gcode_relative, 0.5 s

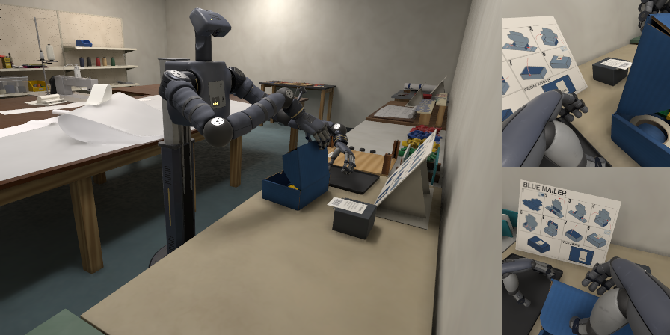R 585 -8 1022, 8 45 -89, 98 -18 0, 49, tips 15 14 124, 21 78 125, 4 78 125, -13 78 122, -27 81 109. L 649 114 881, -16 -56 -81, -81 54 -21, 73, tips 15 -3 124, 21 -91 125, 4 -91 125, -13 -91 122, -27 -89 109. Base. Camera 890 -1236 1347, -41 85 -34, 90 44 3

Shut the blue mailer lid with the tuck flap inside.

T1 G91 G1 X0.0 Y0.0 Z0.0 A0.0 B0.0 C0.0 S46.5
T2 G91 G1 X-12.6 Y-51.5 Z-24.9 A12.6 B-8.1 C-6.7 S73.8
